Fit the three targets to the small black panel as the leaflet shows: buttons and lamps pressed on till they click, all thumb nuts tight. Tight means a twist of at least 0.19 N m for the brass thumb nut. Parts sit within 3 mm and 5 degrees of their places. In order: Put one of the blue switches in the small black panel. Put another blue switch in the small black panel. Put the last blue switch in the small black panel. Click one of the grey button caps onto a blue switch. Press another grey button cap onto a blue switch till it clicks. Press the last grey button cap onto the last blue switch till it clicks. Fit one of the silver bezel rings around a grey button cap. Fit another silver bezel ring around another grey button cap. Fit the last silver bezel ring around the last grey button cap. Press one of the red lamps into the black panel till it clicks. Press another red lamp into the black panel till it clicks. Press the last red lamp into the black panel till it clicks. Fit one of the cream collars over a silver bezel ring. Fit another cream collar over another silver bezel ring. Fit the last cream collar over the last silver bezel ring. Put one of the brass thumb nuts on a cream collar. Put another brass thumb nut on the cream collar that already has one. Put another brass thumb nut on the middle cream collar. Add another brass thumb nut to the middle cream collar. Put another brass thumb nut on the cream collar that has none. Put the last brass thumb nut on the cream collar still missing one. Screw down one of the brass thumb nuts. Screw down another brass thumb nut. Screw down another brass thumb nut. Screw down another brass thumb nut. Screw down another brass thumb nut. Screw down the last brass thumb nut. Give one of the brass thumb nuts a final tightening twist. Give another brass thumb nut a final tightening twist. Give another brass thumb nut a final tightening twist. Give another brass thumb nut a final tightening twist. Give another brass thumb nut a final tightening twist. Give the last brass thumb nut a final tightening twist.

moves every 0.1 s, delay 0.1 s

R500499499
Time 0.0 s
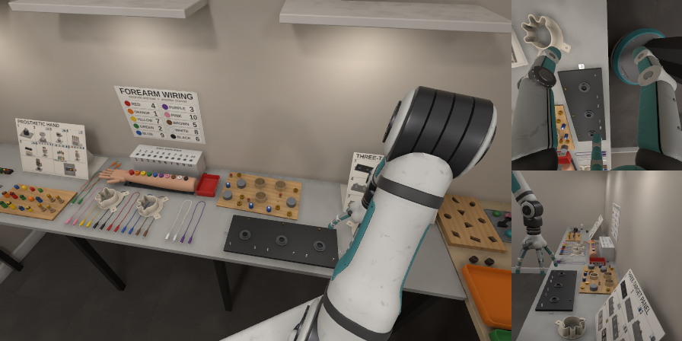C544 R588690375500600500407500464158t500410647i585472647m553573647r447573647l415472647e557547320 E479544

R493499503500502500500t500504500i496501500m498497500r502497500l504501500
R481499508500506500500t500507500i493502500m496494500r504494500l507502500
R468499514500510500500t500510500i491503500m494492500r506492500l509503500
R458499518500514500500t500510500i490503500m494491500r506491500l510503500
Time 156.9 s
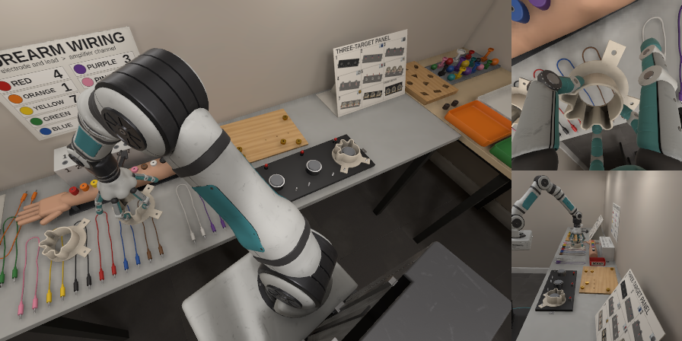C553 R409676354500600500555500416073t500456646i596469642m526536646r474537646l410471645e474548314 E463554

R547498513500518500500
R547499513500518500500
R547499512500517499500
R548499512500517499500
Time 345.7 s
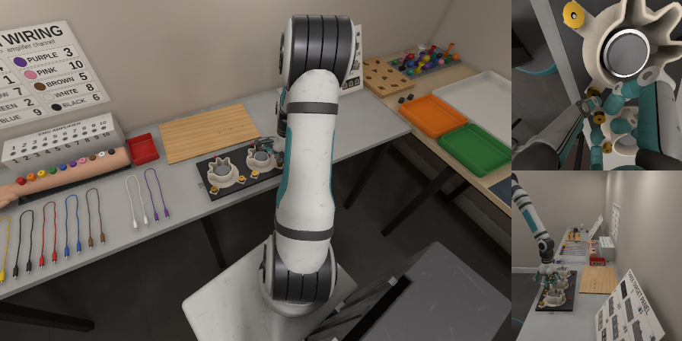C553 R525693408500600500564500577020t500500647i526491608m516522609r484522609l474492608e522551344 E463554

R499499499500476500500
R497499500500457500500
R496499500500448500500
R497499500500446500500
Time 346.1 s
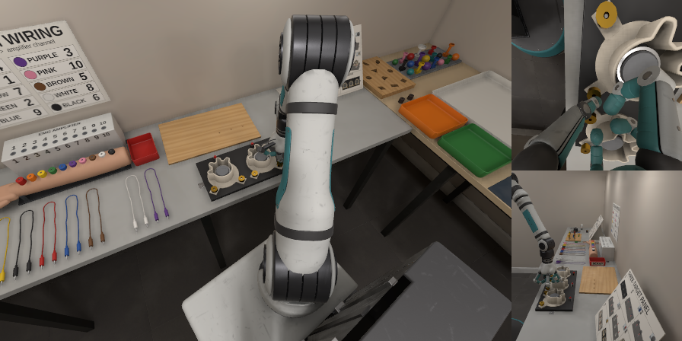C553 R524692409500600500515500599020t500500647i526491608m516522609r484522609l474492608e522551344 E463554

R497499499500447500500
R497499498500447500500
R497499497500446500500
R498499496501446500500
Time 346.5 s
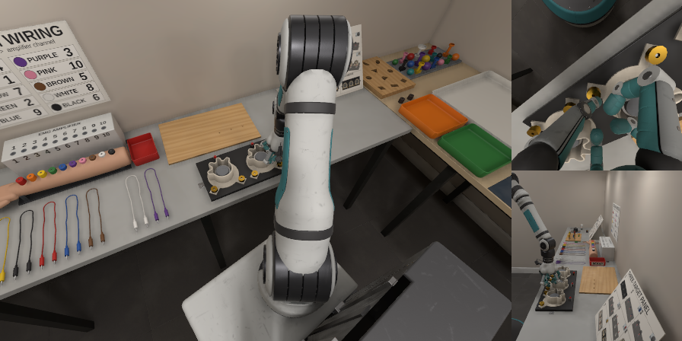C553 R523692408500600499439500580020t500500647i526491608m516522609r484522609l474492608e521551344 E463554

R498500496501447500500
R498499496500447500500
R499499496500447500500
R500499495500447500500
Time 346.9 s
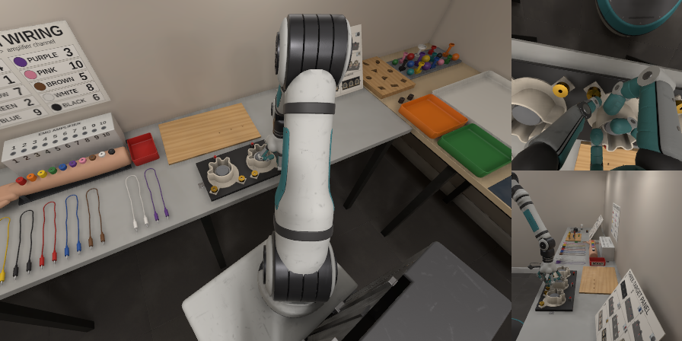C553 R522692407500600500401500512020t500500647i526491608m516522609r484522609l474492608e521550343 E463554

R501500495500448500500
R501499496500449500500
R502499496500449500500
R503499496500449500500
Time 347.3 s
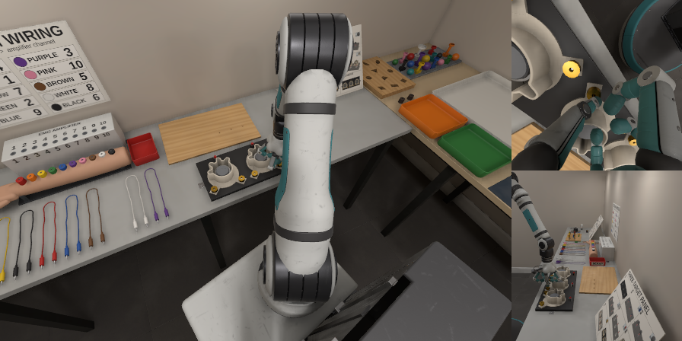C553 R522693405500600500420500439020t500500647i526491608m516522609r484522609l474492608e521550342 E463554

R503499497500449500500
R503500498500455500500
R502503498500474501500
R501505499500498501500
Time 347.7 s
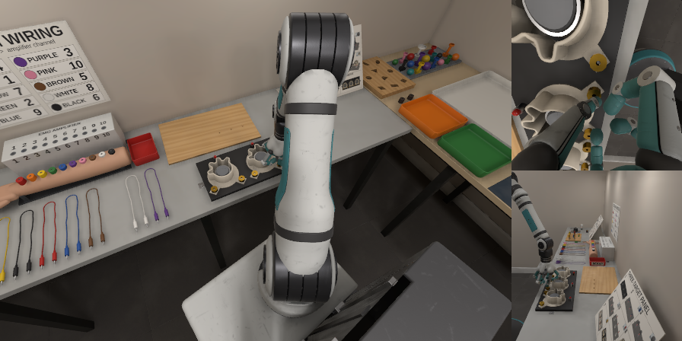C553 R523693405500600500469500405020t500501646i526491608m516522609r484522609l474492608e521550342 E463554

R499504499500525500500
R497504499500544500500t500498501
R497504500500551500500t500497501
R497504500499552500500t500496502
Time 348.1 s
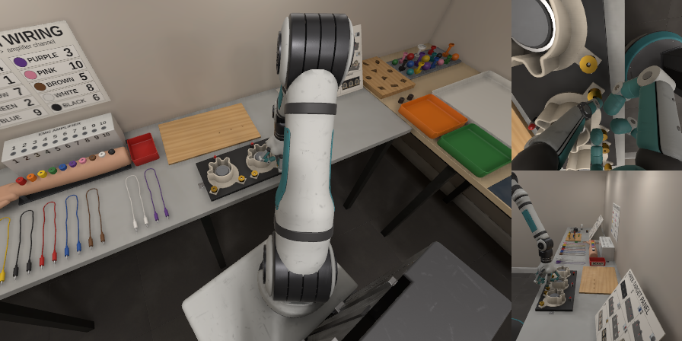C553 R523693406500600501426500433022t500502645i526491608m516522609r484522609l474492608e521550343 E463554

R497504501499553500500
R497504501499553500500
R498504502500553500500t500495503
R499504503500554500500
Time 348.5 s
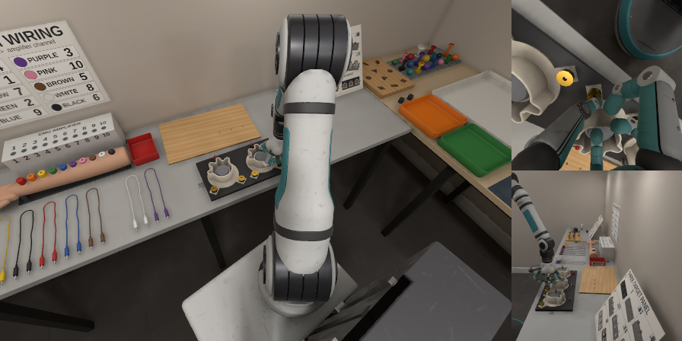C553 R522693407500600500400500503021t500502645i526491608m516522609r484522609l474492608e521551344 E463554

R500504503500554500500t500495503
R501504503500555500500t500495503
R502504503500555500500
R503504502500555501500t500494503
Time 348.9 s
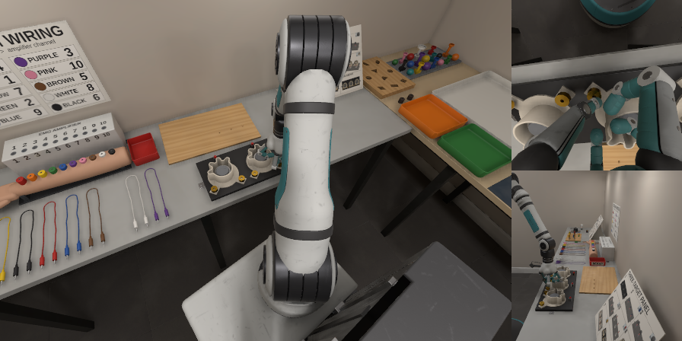C553 R523693408500600500433500574021t500501646i526491608m516522609r484522609l474492608e521551345 E463554

R503505501500555500500
R504505501500555500500
R504505500500555500500
R504505499500555500500t500494503
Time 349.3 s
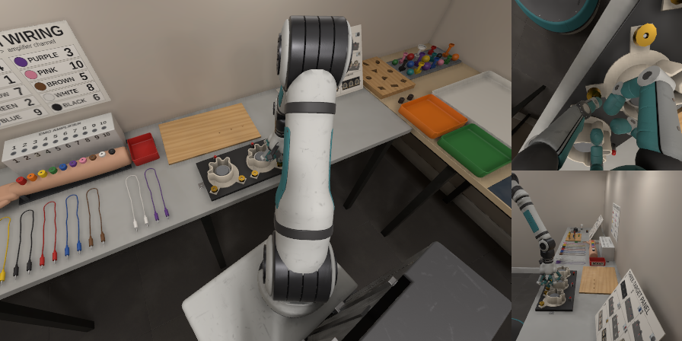C553 R524693409500600500516500599020t500501646i526491608m516522609r484522609l474492608e522551345 E463554

R504505498500555500500
R504505497500555500500
R503505497500555500500
R503505496500555500500t500493504
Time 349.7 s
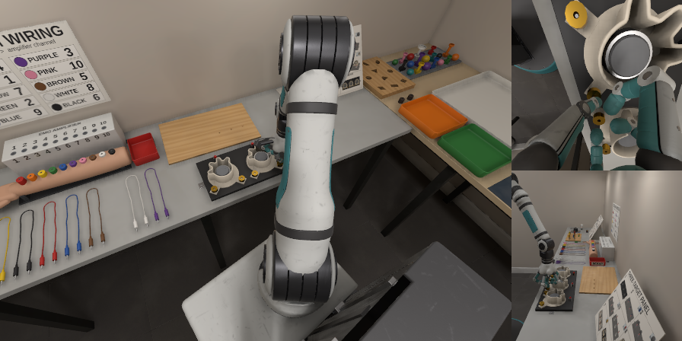C553 R525693408500600500576500565021t500501646i526491608m516522609r484522609l474492608e522551345 E463554

R503505496500555500500
R502505495500555500500
R501505495500554500500
R500505495499553500500
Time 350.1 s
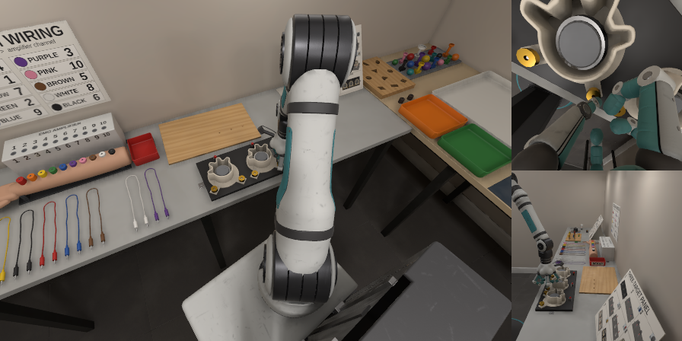C553 R526693407500600501600500491021t500501646i526491608m516522609r484522609l474492608e523551344 E463554

R499505495499552500500t500492504
R498505495500552500500
R498505495500553500500
R497505495500553500500t500491504
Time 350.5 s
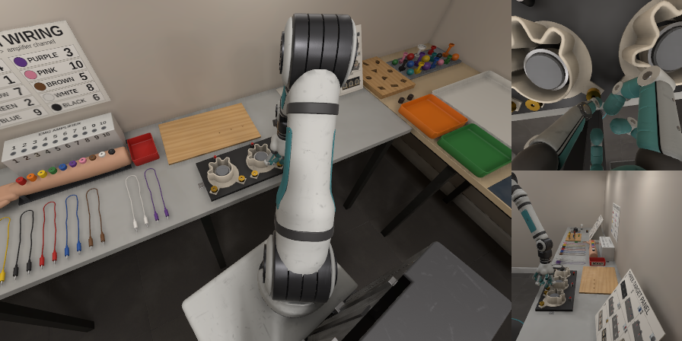C553 R525693406500600500565500424021t500501646i526491608m516522609r484522609l474492608e522550343 E463554

R497504496500549500500
R498501497499531500500
R499499498499509500500t500491504
R500499500500482500500
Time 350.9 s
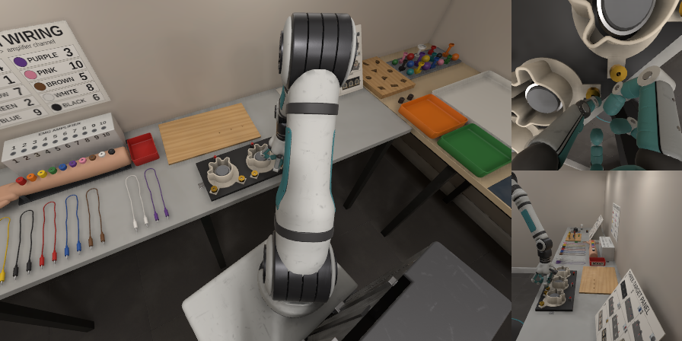C553 R525693405500600500526500403021t500498647i526491608m516522609r484522609l474492608e522550343 E463554

R502499501500461501500
R502500501500466501500t500494503
R501500500500484500500t500494503
hold
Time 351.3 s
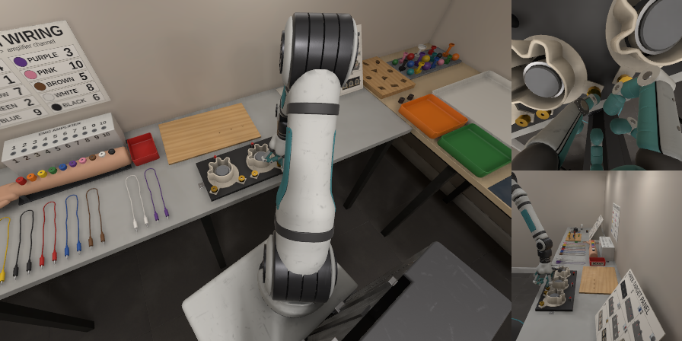C553 R525692405500600500563500422023t500495649i526491608m516522609r484522609l474492608e522550342 E463554

Rt500496502
Rt500497502
R500501501500486500500
R501501502500465500500t500499501
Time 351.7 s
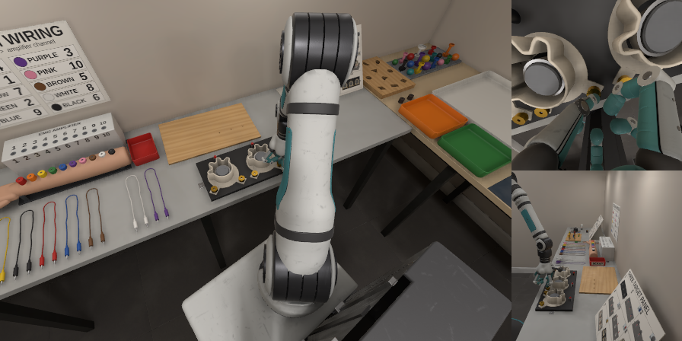C553 R525692405500600499570500428023t500496649i526491608m516522609r484522609l474492608e522550343 E463554

R502501502501452500500t500501500
R502501502501449501500
R501501503500449500500t500499500
R501501503500448500500
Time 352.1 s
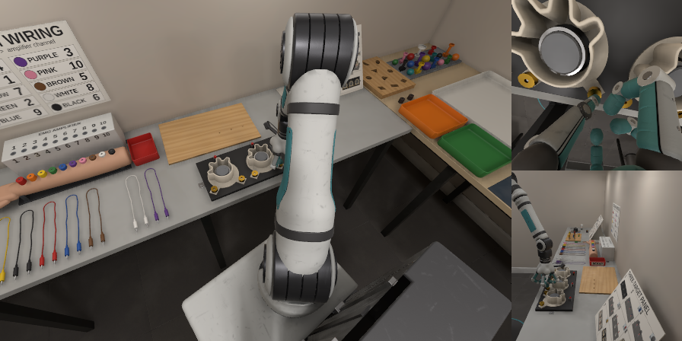C553 R526693406500600500600500493022t500497649i526491608m516522609r484522609l474492608e523550343 E463554

R500500503500447500500
R499500503500446500500t500501499
R498500503500446500500t500503499
R497500502500446500500t500503498
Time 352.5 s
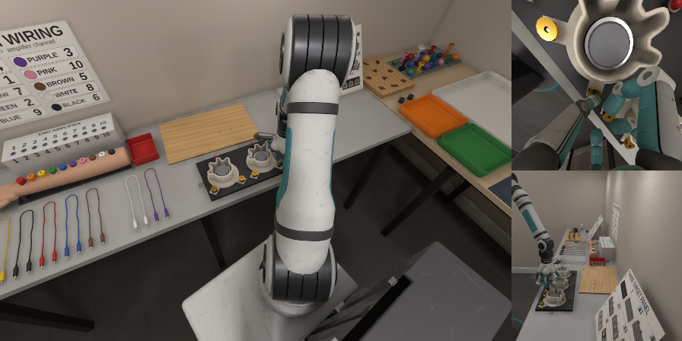C553 R526693408500600500574500567022t500498648i526491608m516522609r484522609l474492608e522551344 E463554

R497500501500447500500t500503499
R497499500500447500500
R497499500500446500500
R497499499500446500500
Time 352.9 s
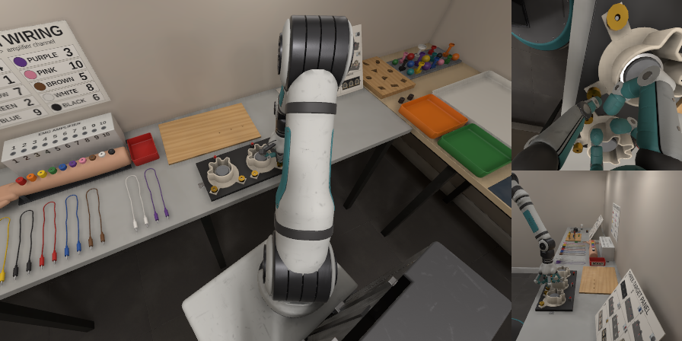C553 R524693409500600500503500600020t500500647i526491608m516522609r484522609l474492608e522551344 E463554

R497499498500447501500
R497499497500447501500t500499500
R497499497500446500500
R498499496500446500500
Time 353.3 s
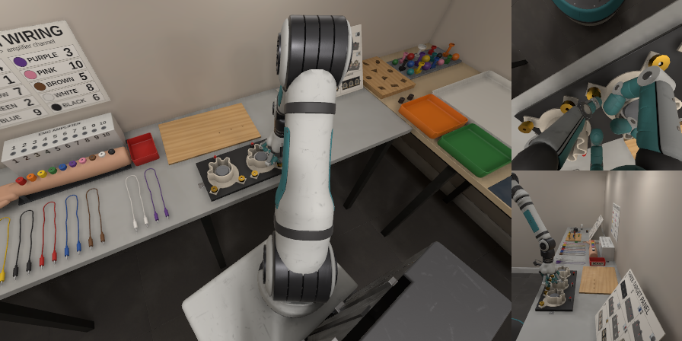C553 R523693408500600500430500572020t500500647i526491608m516522609r484522609l474492608e521551344 E463554

R498499496500447500500
R499499496501447500500
R499502497501462500500
R500505498
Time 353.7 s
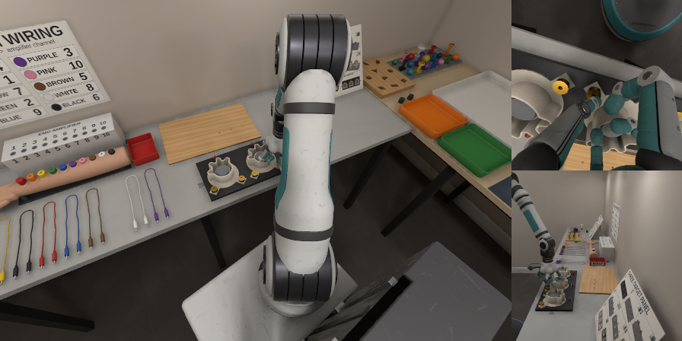C553 R522693407500600500400500509020t500500646i526491608m516522609r484522609l474492608e521551343 E463554

R501505499500513500500
R501505501499537500500
R500504502499551500500
R501504503500555500500
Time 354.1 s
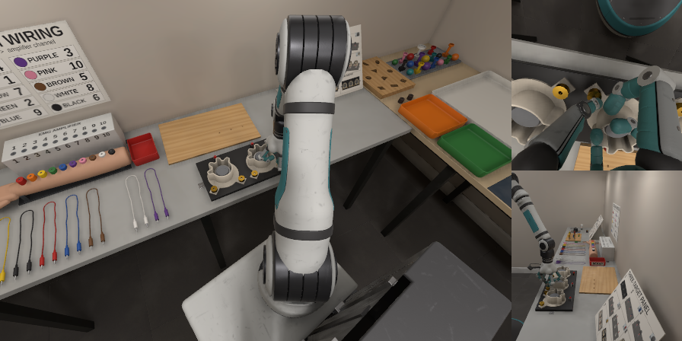C553 R522693408500600499413500549021t500502645i526491608m516522609r484522609l474492608e521551345 E463554

R502504503500555500500t500496502
R503504503500555500500t500496503
R503504502500555500500
R504504501500555500500t500495503
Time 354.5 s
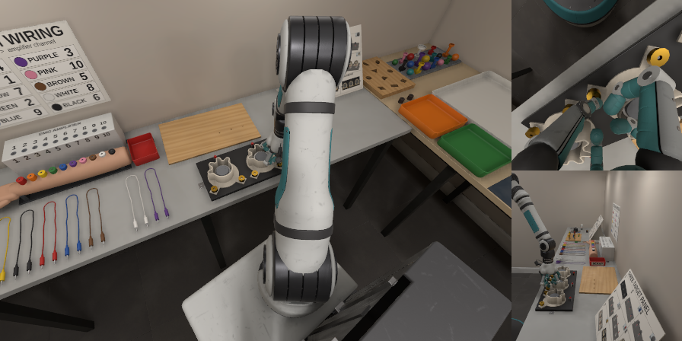C553 R523693409500600500475500597021t500502646i526491608m516522609r484522609l474492608e521552345 E463554

R505504500500555500500
R505504499500555500500t500495502
R505504498500555500500t500494503
R504504497500555500500
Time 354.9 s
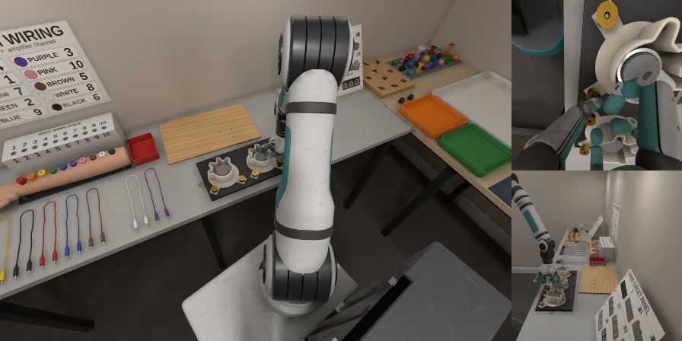C553 R525693409500600500552500585021t500501646i526491608m516522609r484522609l474492608e522552345 E463554

R504504496500555500500
R503504495500555500500
R502504495500555500500t500494504
R502504495499554500500t500493504
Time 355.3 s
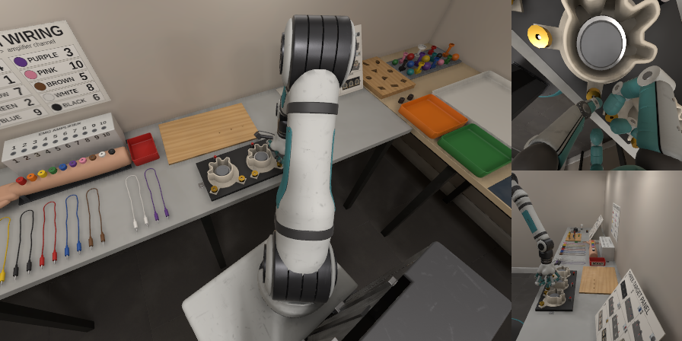C553 R526693407500600501598500522021t500502646i526491608m516522609r484522609l474492608e523551344 E463554

R501505494499553500500
R500505494500553500500t500490504
R499506494500553500500t500492504
R498506494499553500500
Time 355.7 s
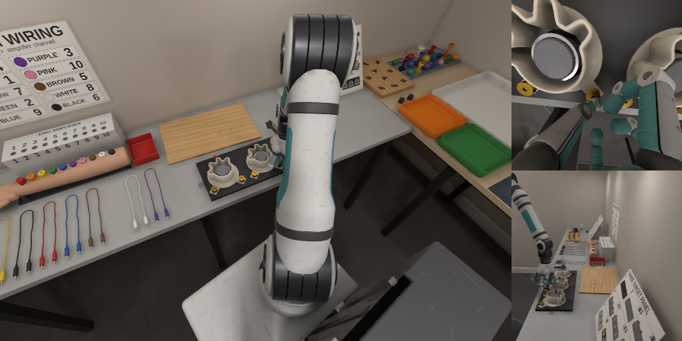C553 R526693406500600501585501447021t500502645i526491608m516522609r484522609l474492608e522550343 E463554

R497507494499553500500t500491504
R496507494499552500500
R496507494499543501500
R497507495499523501500
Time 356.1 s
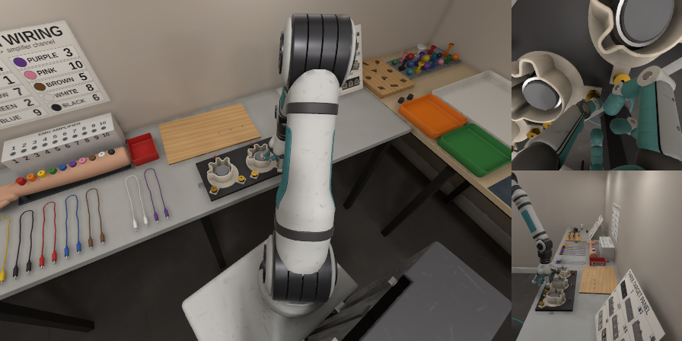C553 R525694406500600501530501405022t500502644i526491608m516522609r484522609l474492608e522550343 E463554

Rt500489506
hold
R498507496499501500500
hold
hold
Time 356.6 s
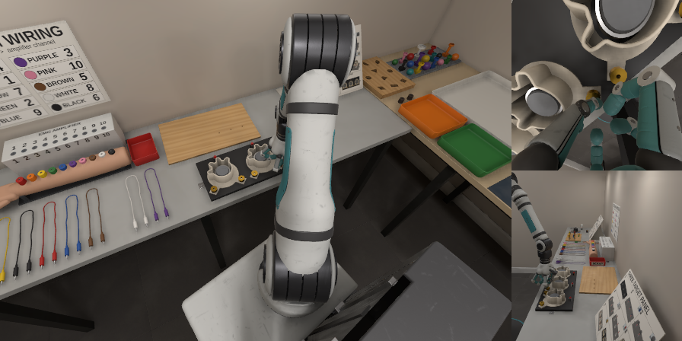C553 R525694406500600501524501403021t500502645i526491608m516522609r484522609l474492608e522550343 E463554

R498494496t500489507
R499482497499498500500
R503482501500481500500t500495503
R506489502500463500500t500506497
